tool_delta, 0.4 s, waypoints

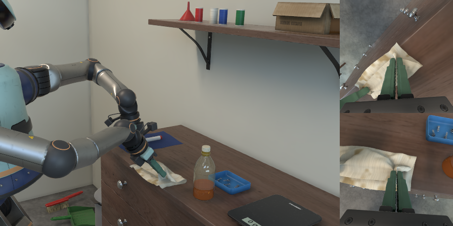R -10 547 1186, 50 77 40, 63 -1 -78, 2. L -95 549 1300, 20 98 -3, 10 0 99, 3. Camera 581, 1 28 96, 100 -3 0

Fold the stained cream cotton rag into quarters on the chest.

R489500511500500500501 L502503514500501500503
